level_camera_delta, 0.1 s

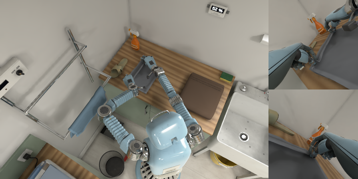R 35 1397 1041, -21 89 41, -41 -46 79, 0, tips 14 76 127, 26 89 127, 8 92 127, -10 64 58, -22 62 51. L -94 1396 829, -4 99 12, 32 13 -94, 0, tips 16 -87 124, 26 -101 127, 6 -101 126, -10 -64 58, -22 -62 51. Camera 2327, -4 88 47, 100 4 0

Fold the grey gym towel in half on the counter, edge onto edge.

R498501502500500500502t502496500i500517501m499514500r500499508l501499507 L497500502500500500508t500516504i499491501m501491501r500501505l502502508
